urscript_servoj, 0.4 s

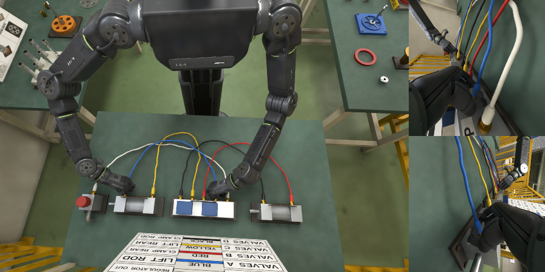R joints 14 60 -49 77 130 -34 -144, 449 -341 42, 58 3 -81, -4 100 0, 0, tips 18 31 88, 15 50 91, 6 38 53, -8 36 47, -18 35 43. L joints 17 19 -39 80 62 -44 -102, 489 30 41, 58 -14 -80, 25 97 1, 0, tips 19 -31 88, 15 -49 92, 6 -38 52, -8 -37 47, -18 -35 43. Torso joints 891. Base. Camera 546 -10 950, -34 1 -94, 5 100 -1
servoj([0.2449, 1.0445, -0.8475, 1.3432, 2.2758, -0.5978, -2.5066]) # right
rq_move(254) # right
set_thumb([0.018, 0.031, 0.088]) # right
set_index([0.015, 0.050, 0.091]) # right
set_middle([0.006, 0.038, 0.053]) # right
set_ring([-0.008, 0.036, 0.047]) # right
set_little([-0.018, 0.035, 0.043]) # right
servoj([0.2917, 0.3265, -0.6851, 1.4005, 1.0790, -0.7744, -1.7801]) # left
rq_move(254) # left
set_thumb([0.019, -0.031, 0.088]) # left
set_index([0.015, -0.049, 0.092]) # left
set_middle([0.006, -0.038, 0.052]) # left
set_ring([-0.008, -0.037, 0.047]) # left
set_little([-0.018, -0.035, 0.043]) # left
set_torso([0.891])
set_base([0.000, 0.000, 0.0000])

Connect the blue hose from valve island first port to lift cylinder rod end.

servoj([0.2875, 1.0262, -0.8606, 1.3010, 2.2581, -0.6274, -2.4830]) # right
rq_move(255) # right
set_thumb([0.018, 0.052, 0.075]) # right
set_index([0.021, 0.028, 0.075]) # right
set_little([-0.017, 0.034, 0.043]) # right
servoj([0.3207, 0.3124, -0.6827, 1.3588, 1.0972, -0.7801, -1.7963]) # left
rq_move(255) # left
set_thumb([0.018, -0.051, 0.076]) # left
set_index([0.021, -0.027, 0.074]) # left
set_ring([-0.009, -0.037, 0.047]) # left
set_little([-0.018, -0.035, 0.042]) # left
set_base([0.000, 0.000, 0.0001])
